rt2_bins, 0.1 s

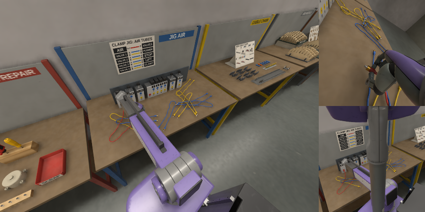R 630 -185 57, 8 -5 -100, -74 -67 -3, 0, tips 18 36 103, 20 58 104, 7 32 75, -8 28 68, -17 30 59. Base. Camera 17 119 838, 51 -45 -73, -66 -75 0

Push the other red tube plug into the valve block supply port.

0 122 113 131 132 119 142 255 128 128 128 128 128 128 128 128 128 128 128 128 128 128 128 128 128 128
